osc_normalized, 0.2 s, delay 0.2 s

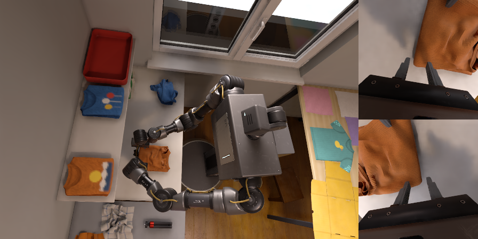R 526 -88 50, 1 7 -100, 99 -11 0, 42. L 541 44 50, 0 -7 -100, -99 12 0, 42. Base. Camera 489 202 1434, -16 -32 -93, -99 8 14

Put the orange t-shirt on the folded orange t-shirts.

[-0.006, 0.000, -0.017, -0.045, 0.008, 0.000, 0.23, -0.001, -0.005, -0.016, -0.068, 0.011, 0.000, 0.23, 0.000, 0.000, 0.000]
